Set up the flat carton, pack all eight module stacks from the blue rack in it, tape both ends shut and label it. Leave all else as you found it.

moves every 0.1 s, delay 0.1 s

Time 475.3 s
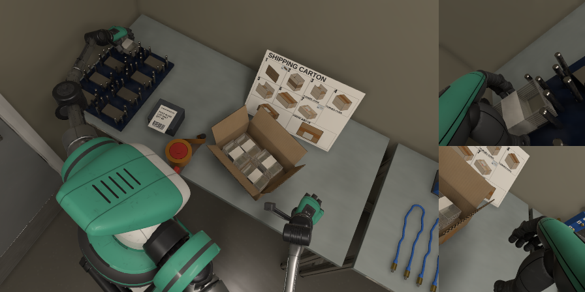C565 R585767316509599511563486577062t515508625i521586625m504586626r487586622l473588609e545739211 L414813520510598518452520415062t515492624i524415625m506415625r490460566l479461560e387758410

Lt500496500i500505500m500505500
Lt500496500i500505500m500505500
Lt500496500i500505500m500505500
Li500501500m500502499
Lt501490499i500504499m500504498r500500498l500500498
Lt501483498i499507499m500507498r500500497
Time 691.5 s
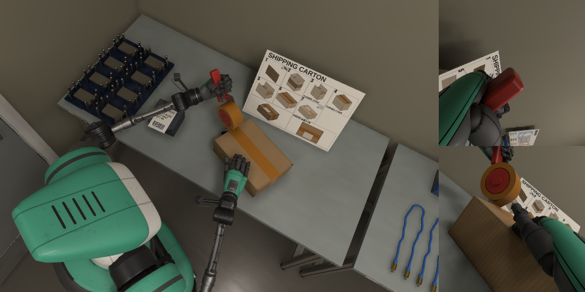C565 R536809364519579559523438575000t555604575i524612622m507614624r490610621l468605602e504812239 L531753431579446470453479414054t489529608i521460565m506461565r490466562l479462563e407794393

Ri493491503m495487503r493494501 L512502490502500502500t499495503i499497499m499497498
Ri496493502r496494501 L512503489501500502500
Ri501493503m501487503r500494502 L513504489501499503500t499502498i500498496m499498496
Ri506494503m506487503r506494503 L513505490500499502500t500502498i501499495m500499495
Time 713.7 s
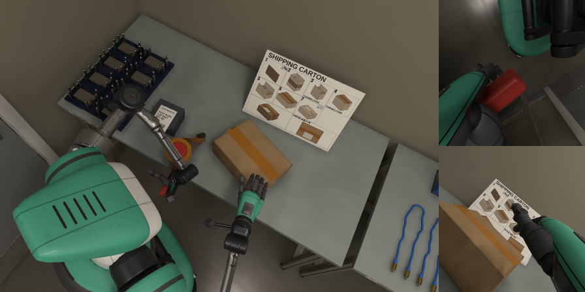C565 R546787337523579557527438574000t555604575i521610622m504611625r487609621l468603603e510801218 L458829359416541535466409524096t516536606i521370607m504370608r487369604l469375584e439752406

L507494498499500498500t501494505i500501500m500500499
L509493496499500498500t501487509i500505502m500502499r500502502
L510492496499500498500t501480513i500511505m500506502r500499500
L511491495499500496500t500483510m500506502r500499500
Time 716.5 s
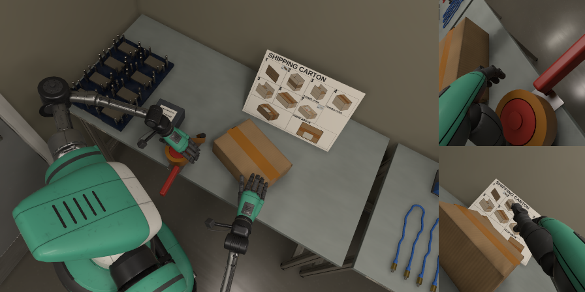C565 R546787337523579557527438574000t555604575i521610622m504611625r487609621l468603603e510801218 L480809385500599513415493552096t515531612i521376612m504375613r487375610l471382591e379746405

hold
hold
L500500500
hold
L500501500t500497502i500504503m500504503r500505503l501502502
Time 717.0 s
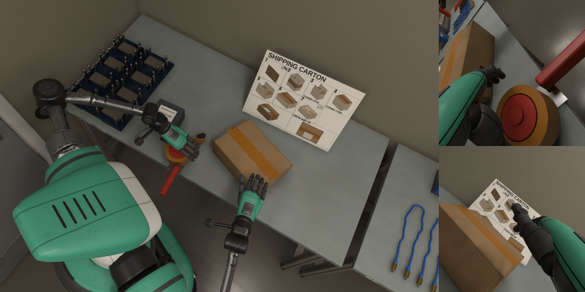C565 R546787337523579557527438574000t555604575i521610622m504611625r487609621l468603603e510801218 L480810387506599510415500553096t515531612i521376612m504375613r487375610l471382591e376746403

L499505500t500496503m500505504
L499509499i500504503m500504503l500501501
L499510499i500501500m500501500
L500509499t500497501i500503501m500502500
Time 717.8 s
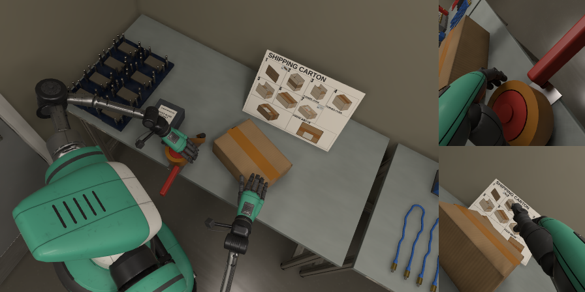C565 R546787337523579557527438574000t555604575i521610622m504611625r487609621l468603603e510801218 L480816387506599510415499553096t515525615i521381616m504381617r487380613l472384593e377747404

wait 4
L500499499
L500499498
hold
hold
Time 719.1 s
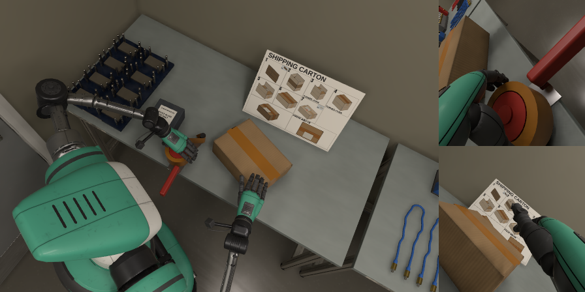C565 R546787337523579557527438574000t555604575i521610622m504611625r487609621l468603603e510801218 L480816386506599510415500553096t515520619i521387621m504386621r487385618l471390599e377747404

Li500502501m500513501r500513501l501509505
Lm500512500r500511500l500507504
Lt500486504i500503501m500499500r500501500l499500500
Lt500473507i500513504m500501501r500496500l500497499
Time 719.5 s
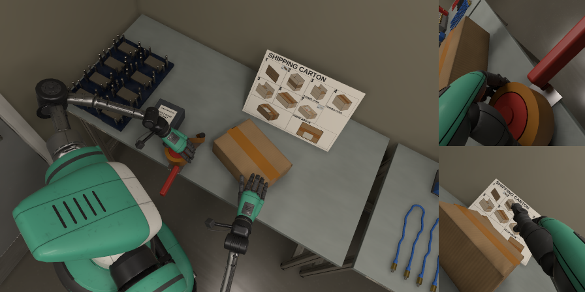C565 R546787337523579557527438574000t555604575i521610622m504611625r487609621l468603603e510801218 L480816386506599510415500553096t515519620i521392623m504398625r487400621l472401605e377747404

Lt499461506i499519504m500505501
Lt500463505i499519504m500510501r501504501
Lt500465505r501507501
L501499500m501512501r501508502
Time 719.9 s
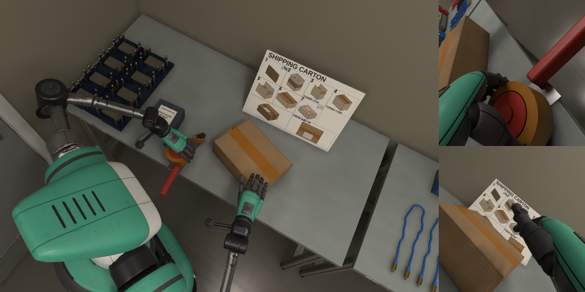C565 R546787337523579557527438574000t555604575i521610622m504611625r487609621l468603603e510801218 L480816386506599510415499553096t514513623i521393623m504395625r487397621l472401605e377747404

L500497501500500499500r501507501
L500494501
L500491501
L501490501
L501489501
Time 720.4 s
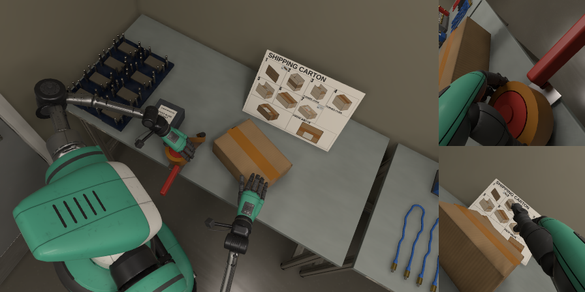C565 R546787337523579557527438574000t555604575i521610622m504611625r487609621l468603603e510801218 L480814387506599511415500553096t515513623i522394623m504395625r487398622l473401605e376747403

L501491501
L500493500
L500495500
Lt499467504
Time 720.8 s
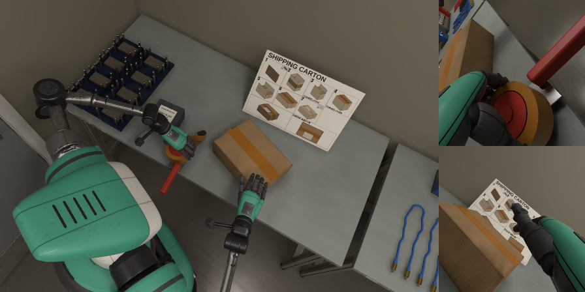C565 R546787337523579557527438574000t555604575i521610622m504611625r487609621l468603603e510801218 L480811387506599511415500553096t515513623i522394623m504395625r487398622l473401605e376746403

hold
hold
L504495500
L509492502
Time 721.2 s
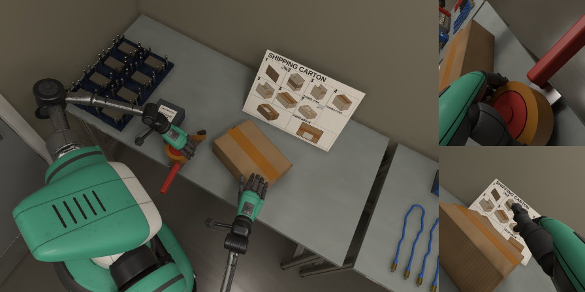C565 R546787337523579557527438574000t555604575i521610622m504611625r487609621l468603603e510801218 L480811387506599511415500553096t515513623i522394623m504395625r487398622l473401605e376746403

L513489506500499501500
L515489510
L515489514500499500500
L514491516
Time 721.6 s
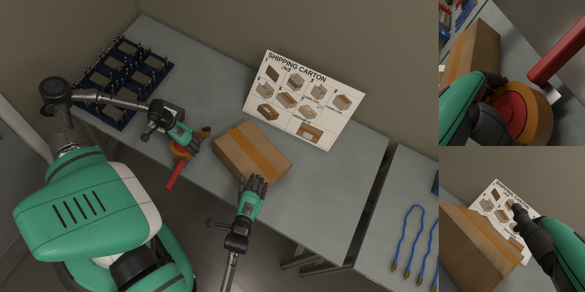C565 R546787337523579557527438574000t555604575i521610622m504611625r487609621l468603603e510801218 L486807390505599511415499552096t515513622i522394623m504395625r487399622l473401605e381746405

L513493518
L513495519t499469504i498518504r501507501
L513496520e513497505
L512496520
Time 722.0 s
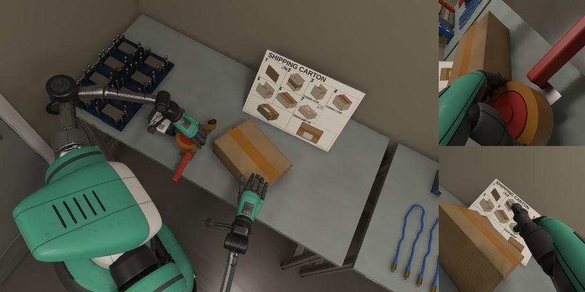C565 R546787337523579557527438574000t555604575i521610622m504611625r487609621l468603603e510801218 L491805397505599510415499552096t515513622i522394623m504395625r487399622l473401605e386746407

L510495517
L507497512
L503498506
hold
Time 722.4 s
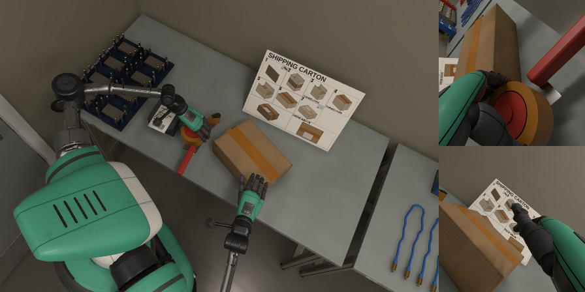C565 R546787337523579557527438574000t555604575i521610622m504611625r487609621l468603603e510801218 L495804405505599510415499552096t515513622i521394624m504396625r487399622l473401605e390746409

hold
hold
hold
B505503500
Lt498469505r502507501 B513508500
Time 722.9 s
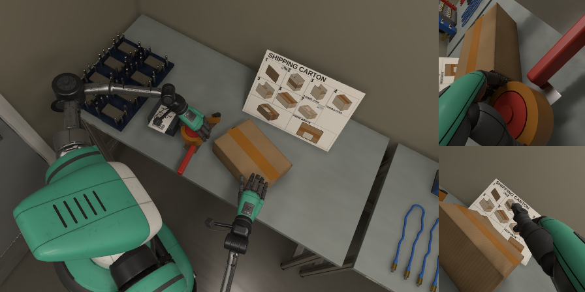C565 R546787337523579557527438574000t555604575i521610622m504611625r487609621l468603603e510801218 L495804405506599511415499552096t515513622i521394624m504396625r487399622l473401605e391746409

B522514500
B529518500
B534522500
B537523500
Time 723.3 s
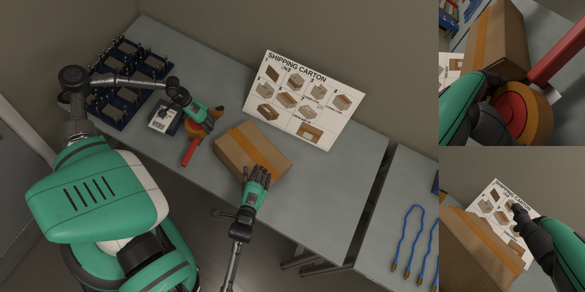C565 R551787348523579557527438574000t555604575i521610622m504611625r487609621l468603603e514801226 L500804415506599511415499552096t514514622i521395624m504396625r488399622l473401605e394746418

B537523500
B534521500
B528519500
B521514500
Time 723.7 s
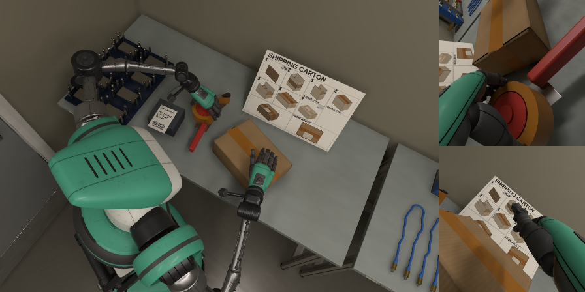C565 R557787362523579557528439574000t555604575i521610622m504611625r487609621l468603603e521801243 L506805430505599510415499552096t514514622i521395624m504396625r488399622l473401605e401746434

Lt499469505i498517504 B512508500
hold
hold
hold
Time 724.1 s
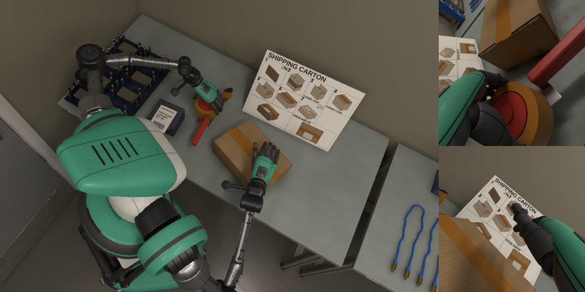C565 R560787369523579557528439574000t555604575i521610622m504611624r487609621l468603603e523801249 L508805437505599510415499552096t514514622i521395624m504396625r488399622l473401605e404746440

hold
hold
hold
hold
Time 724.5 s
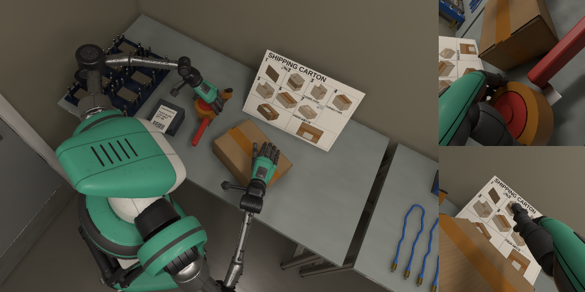C565 R559787369523579557527438574000t555604575i521610622m504611625r487609621l468603603e523801249 L508804436506599510415499552096t514514622i521394624m504396625r488399622l473401605e404746440

hold
L502498507t500470505
L505498516
L508498525500499500500
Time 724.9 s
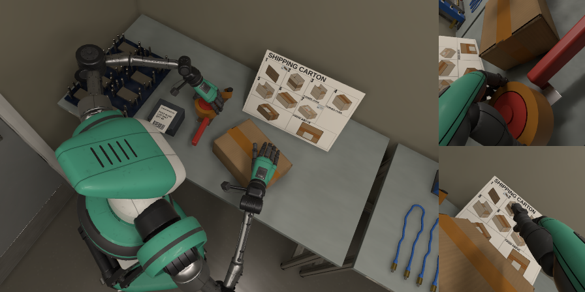C565 R559787368523579557527438574000t555604575i521610622m504611625r487609621l468603603e523801249 L508804437506599511415499552096t514514622i521394624m504396625r488399622l473401605e404746440

L509498530500498500500
L509499532
L508499532500499500500
L506498533
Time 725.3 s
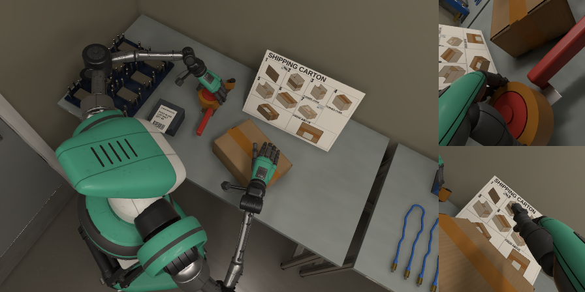C565 R559787368523579557527438574000t555604575i521610622m504611624r487609621l468603603e523801249 L512804449505599510414499551096t515514622i521394624m504396625r488399622l473401605e409746442

L504498534500498500500
L501499533
L498499531501498499500
L495499530
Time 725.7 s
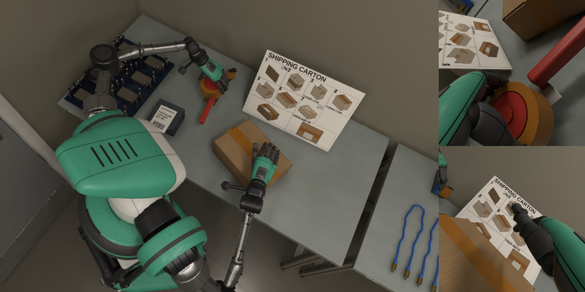C565 R559787368523579557527438574000t555604575i521610622m504611625r487609621l468603603e523801249 L514805464505599510413499549096t515514622i521395624m504396625r488399622l473401605e415747443

L493501530500499500500e508499501
L491501530500499500500
L489501530500498500500
L487502529
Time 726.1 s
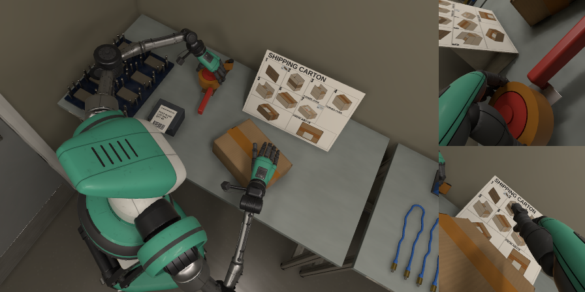C565 R559787368523579557527438574000t555604575i521610622m504611624r487609621l468603603e523802249 L511806477505599510412500547096t515514622i521395624m504396625r488399622l473401605e418747443

L485503527
L485502523501499500500
L485503520501498500500
L486504517t499471505
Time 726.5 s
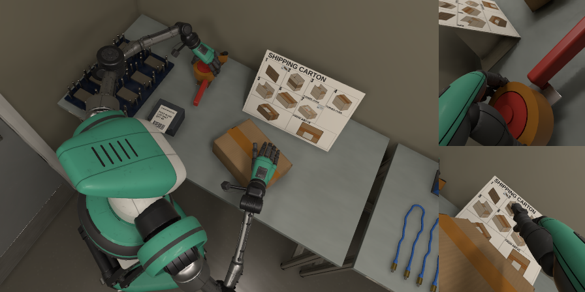C565 R559787368523579557527438574000t555604575i521610622m504611625r487609621l468603603e523802249 L505808488505599511411500546096t515514622i521395624m504396625r488399622l473401605e420749443

L486506515500499500500
L486507513
L486508512500499501500
L489508509
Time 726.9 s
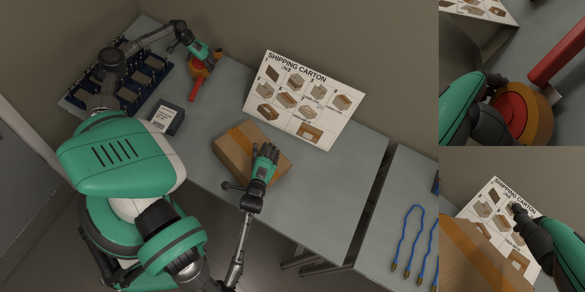C565 R559787368523579557527438574000t555604575i521610622m504611624r487609621l468603603e523802249 L500810494505599511410500544096t515514622i521395624m504396625r488399622l473401605e421751443

L493507505500499500500e502500500
L496506503
L496505502
L497505501
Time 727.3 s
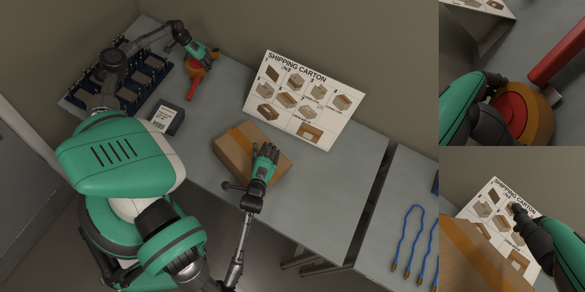C565 R559787368523579557527438574000t555604575i521610622m504611624r487609621l468603603e523801249 L496814497504599511410499543096t515514622i521395624m504396625r488399622l473401605e421751443

L498502501
hold
L499500500
hold
Lt499472505i497518504r501507501
L499501500t499479504i498513503m500508501r501505501
Lt500493502i499505501m500503500r500502500l500499500
Lt500501500i501500500m500499500r500499500
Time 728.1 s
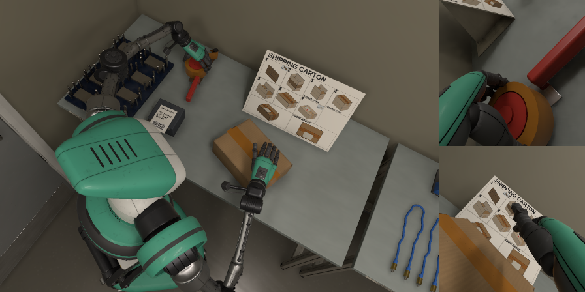C565 R559787368523579557527438574000t555604575i521610622m504611624r487609621l468603603e523801249 L496816497505599511410499543096t514515622i521395624m504396625r487399622l473401605e422752443

Li500498499m500498500r500498500
Lt500502499i500498499m500498500r501498500l500498499
Lt500501499i500498499m500498499r501497500l500498499
L500500500t500505497i500494497m500493497r501493498l500495497
Lt500508495i500490493m500487492r500487494l500486490
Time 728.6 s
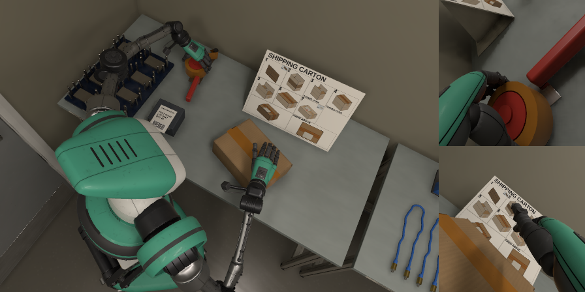C565 R559787368523579557527438574000t555604575i521610622m504611624r487609621l468603603e523801249 L495816497504599511410499543096t515518621i521391622m504393625r488396622l472398604e422752443

Lt498507495i500488492m500489493l500488491
Lt500504497i500493496m500493495r500491495
Li500498499r500494496l499495496
hold
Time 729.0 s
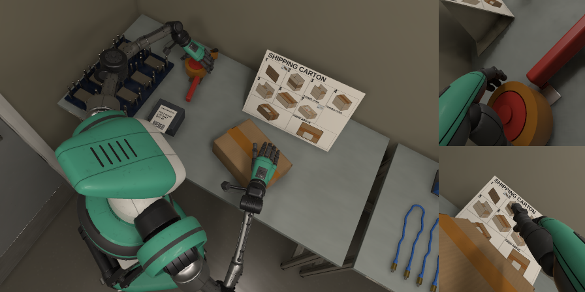C565 R559787368523579557527438574000t555604575i521610622m504611624r487609621l468603603e523801249 L496816497504599511410499543096t514526616i522379615m504381617r488383615l472386595e422752443

hold
hold
L500496499
L499493498
L499489498
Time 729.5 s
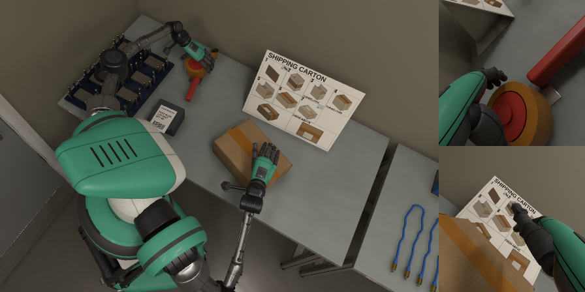C565 R559787368523579557527438574000t555604575i521610622m504611624r487609621l468603603e523801249 L496816497504599511410499543096t515526615i521381616m504380617r488380613l472383593e422752443

L500487498
L500485499
L500485499
L500485500503500498500
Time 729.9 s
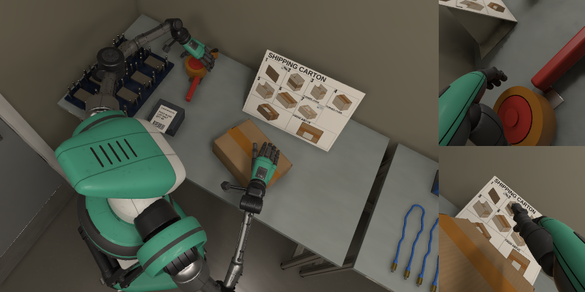C565 R559787368523579557527438574000t555604575i521610622m504611624r487609621l468603603e523801249 L495811496504599511410499543096t515526615i521381616m504380617r488380613l472383593e420750443

L502486500506499496500
L508486502509499494500
L514486505511498492500
L519486506513498491500
